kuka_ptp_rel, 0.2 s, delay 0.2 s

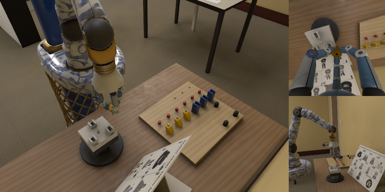R joints 16 12 3 114 -1 52 -58, 449 -98 190, 4 -1 -100, 71 71 2, 20, tips 0 -17 146, 15 9 145, -17 10 146. Torso joints 571. Base. Camera 873 -322 704, -54 45 -71, 66 75 -2

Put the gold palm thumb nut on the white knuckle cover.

PTP_REL {A1 1.90, A2 1.66, A3 -0.31, A4 0.29, A5 0.29, A6 -2.01, A7 -4.77}
GRIP(5.1)
